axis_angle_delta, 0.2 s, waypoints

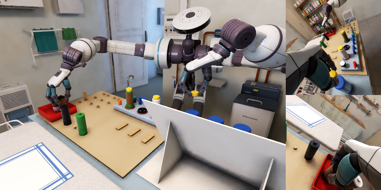R 812 -551 97, 0 0 -100, 96 -30 0, 28, tips 21 32 153, 29 79 155, 5 82 154. L 744 128 213, 0 0 -100, -21 98 0, 22, tips 22 -37 153, 30 -79 154, 6 -80 154. Base. Camera 1444 192 479, -85 -36 -38, -38 92 -2

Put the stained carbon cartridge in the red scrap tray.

right position: 0.1 0.1 -0.3; gripper: 1.4; thumb: 0.3 2.5 -0.7; index: 0.0 -1.6 -0.5; middle: 0.1 -0.8 -0.3
left position: 0.0 0.0 0.0; gripper: 0.7; thumb: 0.1 -1.5 -0.4; index: 0.0 0.9 -0.3; middle: 0.1 0.6 -0.3
base: 0.0 0.0 0.0
